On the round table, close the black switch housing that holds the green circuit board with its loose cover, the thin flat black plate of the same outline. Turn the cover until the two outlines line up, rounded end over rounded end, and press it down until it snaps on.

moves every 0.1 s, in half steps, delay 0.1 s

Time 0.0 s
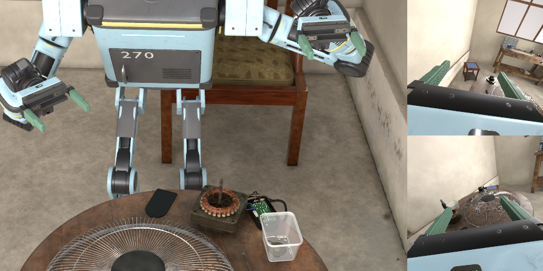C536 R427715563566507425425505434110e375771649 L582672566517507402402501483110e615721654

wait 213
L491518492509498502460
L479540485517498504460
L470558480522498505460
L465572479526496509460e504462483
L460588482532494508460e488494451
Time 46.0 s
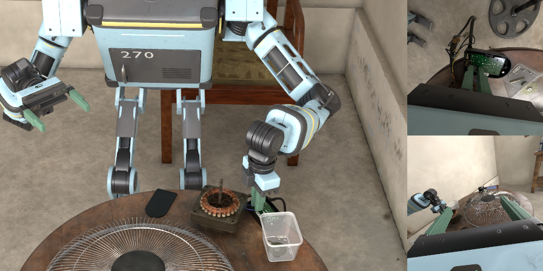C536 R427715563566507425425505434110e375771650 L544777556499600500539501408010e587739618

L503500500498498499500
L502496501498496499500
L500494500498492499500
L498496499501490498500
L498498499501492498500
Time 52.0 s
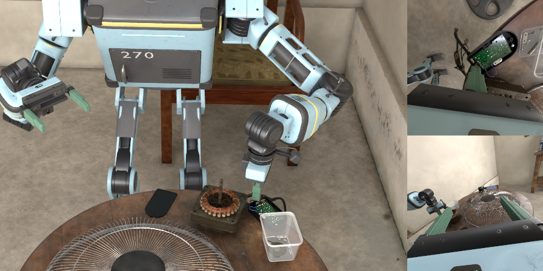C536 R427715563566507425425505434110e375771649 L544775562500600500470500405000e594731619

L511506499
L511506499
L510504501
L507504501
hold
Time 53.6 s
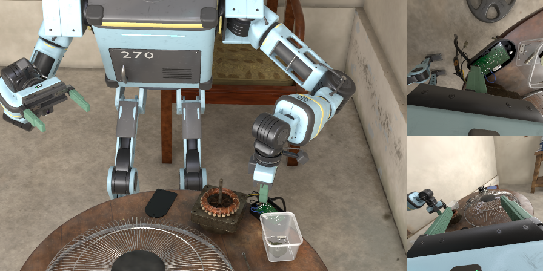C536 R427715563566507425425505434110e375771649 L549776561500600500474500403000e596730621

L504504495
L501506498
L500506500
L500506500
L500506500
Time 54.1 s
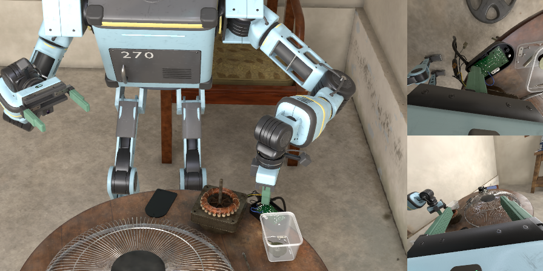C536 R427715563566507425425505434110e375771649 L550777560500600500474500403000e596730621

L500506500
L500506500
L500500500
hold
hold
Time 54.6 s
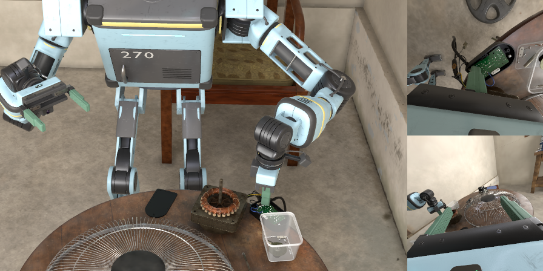C536 R427715563566507425425505434110e375771649 L550777560500600500474500403000e596730621

hold
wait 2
L500496500
L500490497
L498484496500504500500
L495482493502510501500
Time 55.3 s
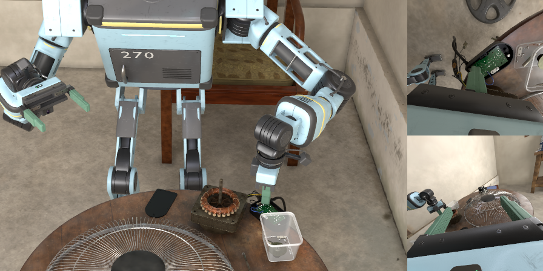C536 R427715563566507425425505434110e375771649 L550775559500600500473500404000e596730621

L487480484502516501500
L476482472500520500500
L465488461498522499500
L460494454501522498500
L465498458501520498500
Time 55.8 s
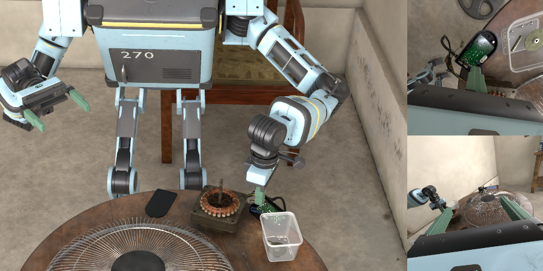C536 R427715563566507425425505434110e375771649 L544772553500600500458500409000e591729615

L473502467500516500500
L483506480
L491506490497502500500
L498504496
L500504500500500500500
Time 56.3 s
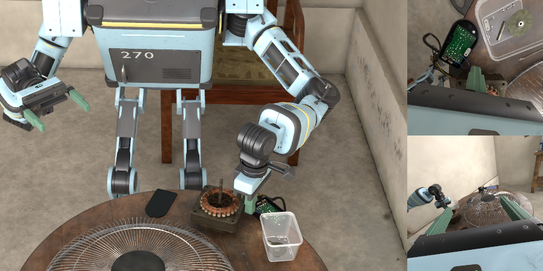C536 R427715563566507425425505434110e375771649 L539773546500600500450500414000e583729608

hold
hold
L500500500
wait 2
L503506500500494500500
L504512501499490502500
L504518501499490502500
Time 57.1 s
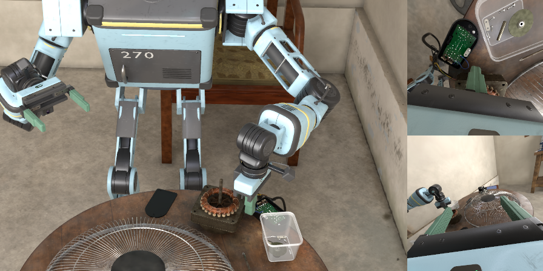C536 R427715563566507425425505434110e375771649 L539773546500600500451500413000e583729608

L503518500500494500500
L503518500
L502516501
L503508503
L505500504500504500500
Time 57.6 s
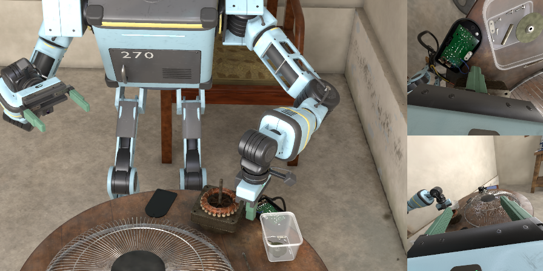C536 R427715563566507425425505434110e375771649 L540778547500600500455500410000e584731610

L503494503500506500500
L500492503500508500500
L500490503500514500500
L502488504500518500500
L503488505500522500500
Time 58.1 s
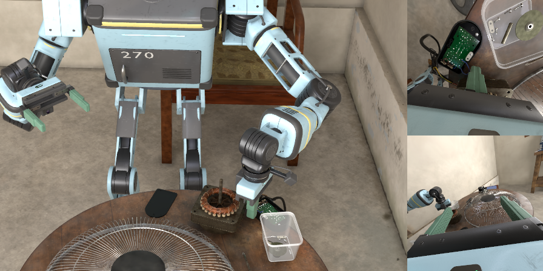C536 R427715563566507425425505434110e375771649 L540776547500600500448500415000e585730610

L503488505500526500500
L505490507500530500500
L506490508500532500500
L509492510500530500500
L509494510500528500500
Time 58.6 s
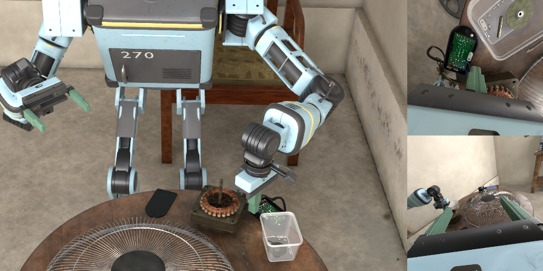C536 R427715563566507425425505434110e375771649 L542773549500600500427500431000e588728611

L511498512500522500500
L509500510500516500500
L508502506
hold
hold
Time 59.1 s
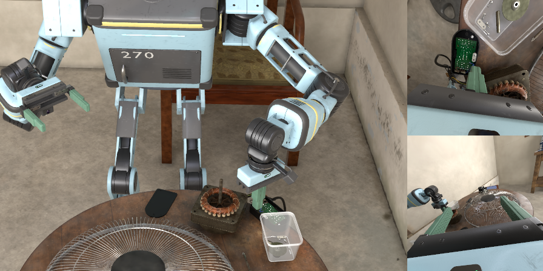C536 R427715563566507425425505434110e375771649 L544773552500600500418500443000e590727613

hold
L503502503498508499500
L505504504498516499500
L506504505500522500500
L507504504500526500500
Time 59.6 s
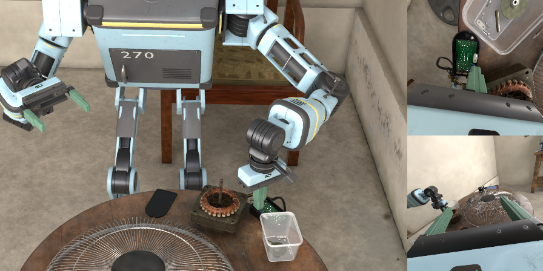C536 R427715563566507425425505434110e375771649 L545774552500600500413500451000e591727614

L510504503500526500500
L510506503500524500500
L509506502500520500500
L509508502500516500500
L507508501
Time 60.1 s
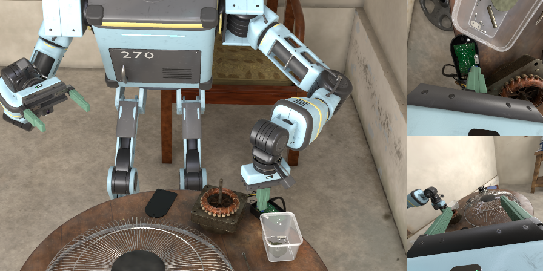C536 R427715563566507425425505434110e375771649 L547775553500600500405500470000e593727615

L506506499
L503504500
hold
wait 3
L500502500
L500504500
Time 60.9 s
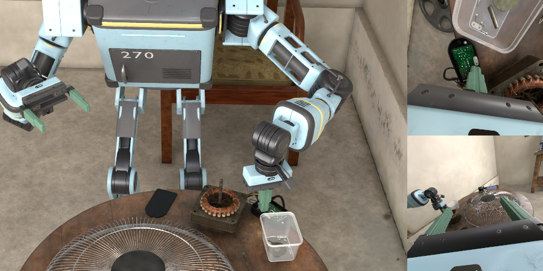C536 R427715563566507425425505434110e375771649 L548776553500600500404500471000e593727616

L500504500
L500504500
L500504500
L500504500
L500504500
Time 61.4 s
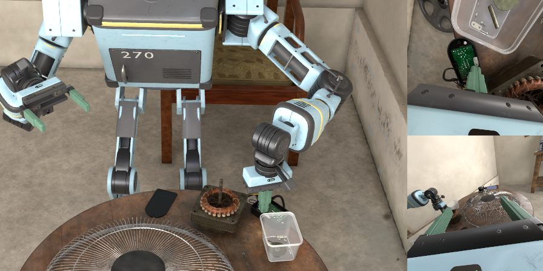C536 R427715563566507425425505434110e375771649 L548777553500600500404500471000e593727616

L500504500
L500506500
hold
L500500500
hold
hold
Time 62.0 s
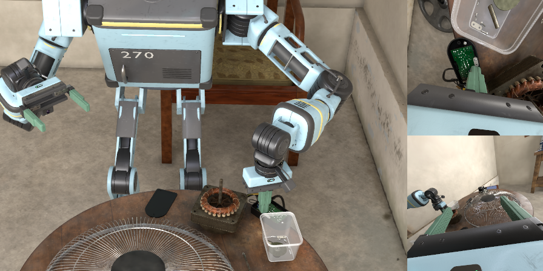C536 R427715563566507425425505434110e375771649 L548777553500600500404500471000e593727616

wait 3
L500502500
L500504500
L499504502500504500500
L497504503500506500500
L496504502500510500500
L493504502500514500500
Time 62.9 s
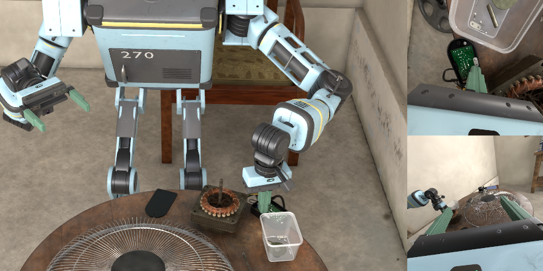C536 R427715563566507425425505434110e375771649 L548777553500600499404500473000e593727616

L490504502500516500500
L492504504500516500500
L492504504500516500500
L492504504502516501500
L490504502502516501500
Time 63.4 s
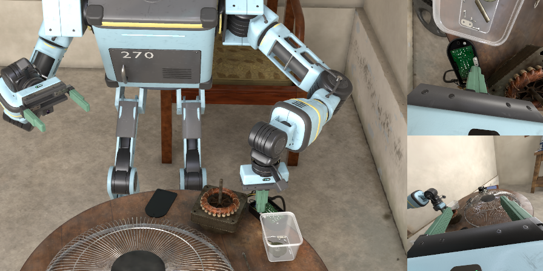C536 R427715563566507425425505434110e375771649 L546777554500600499401500488000e592727615

L492504504501516498500
L492504504501516498500
L493504505500514500500
L495504503
L497504503502504501500
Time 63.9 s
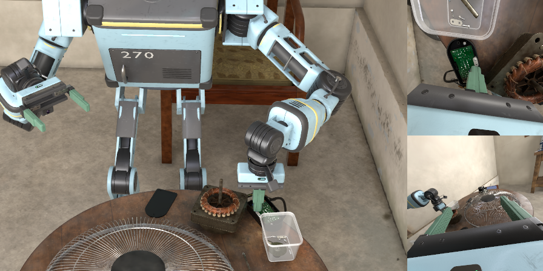C536 R427715563566507425425505434110e375771649 L544777554500600499400500501000e592727615

L499504502
hold
hold
L500498500500496500500
L500492500501492498500
L500488503501488498500
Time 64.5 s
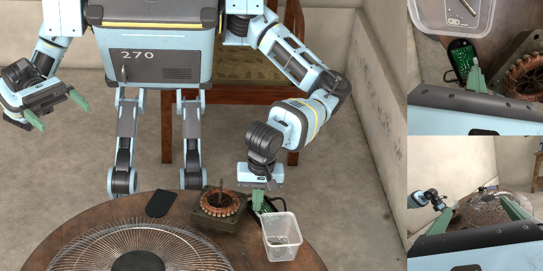C536 R427715563566507425425505434110e375771649 L544777555500600500400500500000e592727615

L502488504500482500500
L501490508500476500500
L500496513500470500500
L498500512500470500500
L499504510502474501500
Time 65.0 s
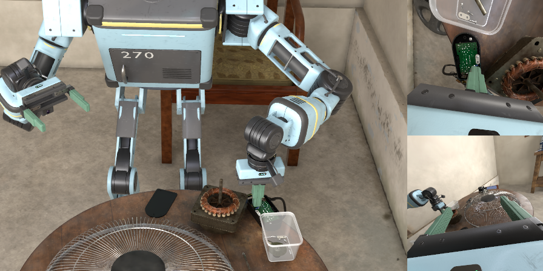C536 R427715563566507425425505434110e375771649 L544775557500600500402500479000e593727616

L498506506502484501500
L499506502500494500500
L500504500
hold
hold
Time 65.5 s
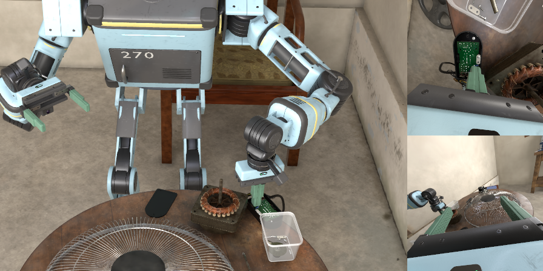C536 R427715563566507425425505434110e375771649 L544776558500600500405500470000e593728616

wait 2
L500502500
hold
L500504500
L500504500
L500506500
hold
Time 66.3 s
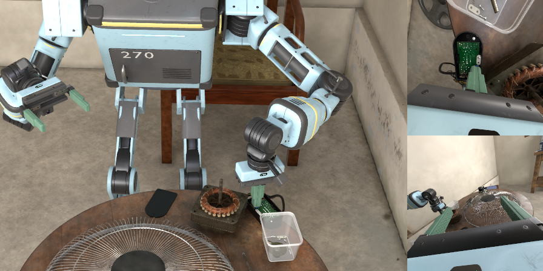C536 R427715563566507425425505434110e375771649 L544777558500600500405500470000e593728617

L500504500
L500504500
L500506500
L500506500
L500506500
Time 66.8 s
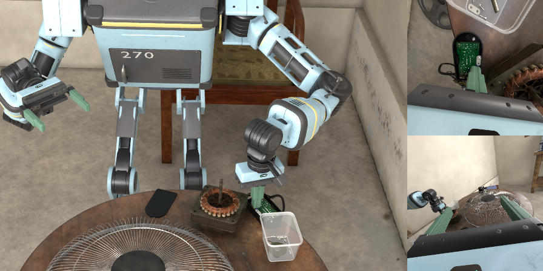C536 R427715563566507425425505434110e375771649 L544778557500600500405500470000e593729617

L500508500
L500500500
hold
hold
hold
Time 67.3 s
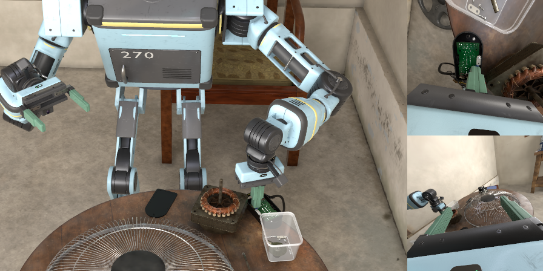C536 R427715563566507425425505434110e375771649 L544777557500600500405500470000e593728616

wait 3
L500498500
L500496500
L500492500
L500488500
L500486500
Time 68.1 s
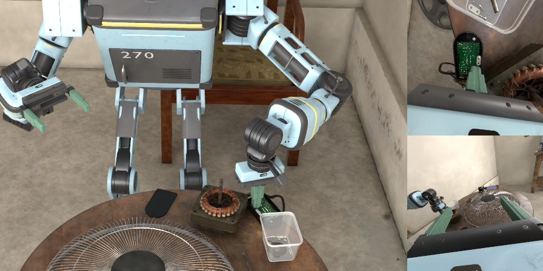C536 R427715563566507425425505434110e375771649 L544776557500600500405500470000e593728616

L500486500
L500486500
L500486500
L500488500
L500490500
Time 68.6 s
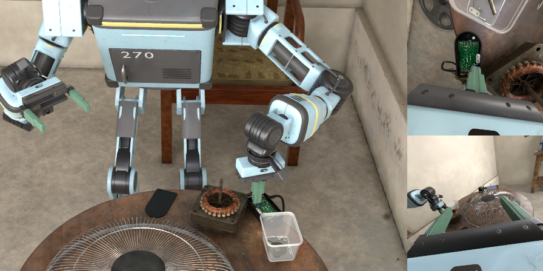C536 R427715563566507425425505434110e375771649 L544773557500600500405500470000e593727616

hold
L500498500
hold
hold
L500504500
L502508501
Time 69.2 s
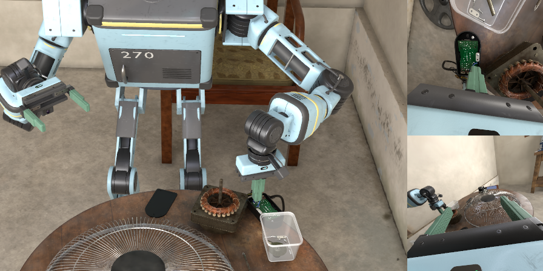C536 R427715563566507425425505434110e375771649 L544772557500600500405500470000e593727616

L502510501
L502508501500500500514
L502506501500500500508
L502506501500500500510
L503504500
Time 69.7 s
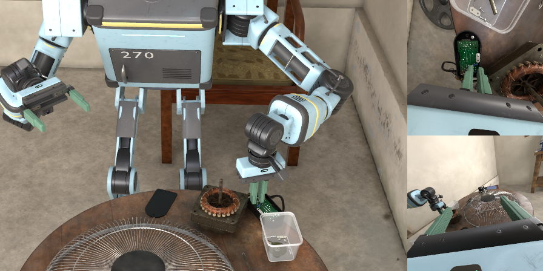C536 R427715563566507425425505434110e375771649 L544774558500600500405500470010e593727616

L504502501500498500506
L504500501
L504500501500500500500
hold
hold
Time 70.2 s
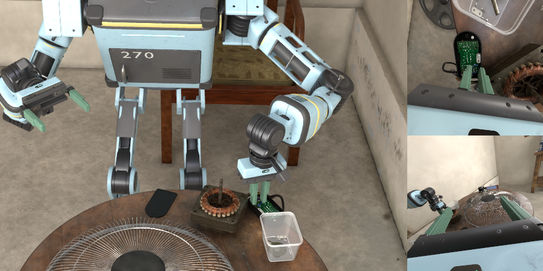C536 R427715563566507425425505434110e375771649 L545774558500600500405500469016e594727617

hold
L500502500500500500494
L500504497
L498506496
L499504494
L499502494
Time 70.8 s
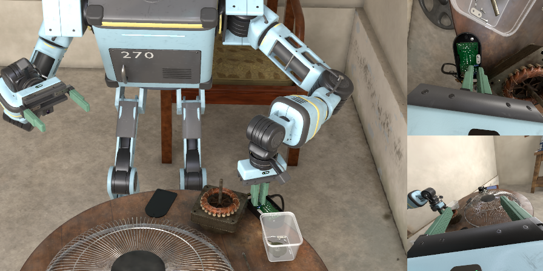C536 R427715563566507425425505434110e375771649 L545775557500600500405500469010e593728617

L501500493
hold
L501498496
hold
L500496500
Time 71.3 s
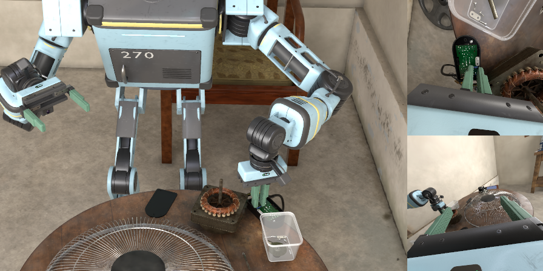C536 R427715563566507425425505434110e375771649 L545775556500600500405500469010e593727616

L500498500
hold
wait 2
L500498500
L501494498
L500490497
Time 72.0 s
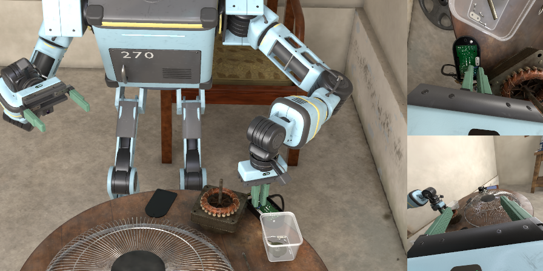C536 R427715563566507425425505434110e375771649 L545775556500600500405500469010e593727616

L500490497
L500492497
L500492497
L498494499
L500496500
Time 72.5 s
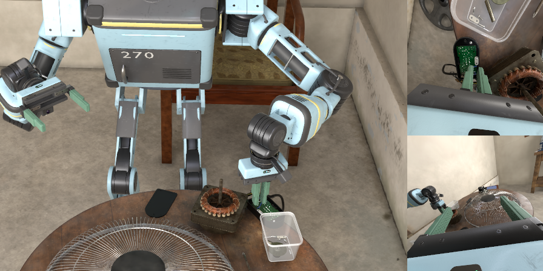C536 R427715563566507425425505434110e375771649 L545772555500600500405500469010e593726615

hold
hold
hold
L499500504500512500500
L499498507500524500500
L498498512500532500500
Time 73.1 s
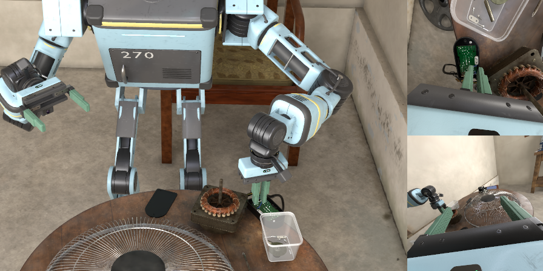C536 R427715563566507425425505434110e375771649 L545772556500600500403500475010e593726615

L497500513500536500500
L497502513500538500500
L498504512500538500500
L498506509500536500500
L499508504500534500500
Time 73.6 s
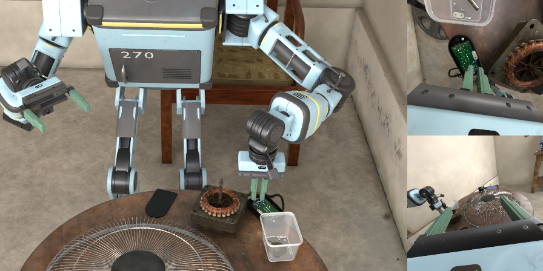C536 R427715563566507425425505434110e375771649 L544772559500600500400500509010e595725617

L502510501500522500500
L503512500
L501512498
L501510498
L501506498
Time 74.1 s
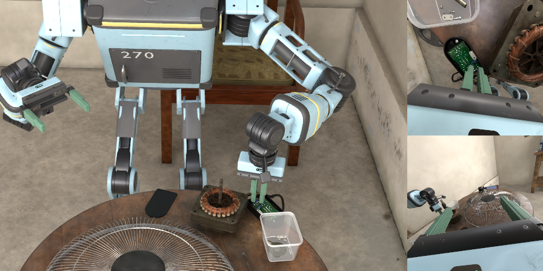C536 R427715563566507425425505434110e375771649 L544775559500600500402500522010e595726617

hold
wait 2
L500502500
L501506498
L501508498
L501508498
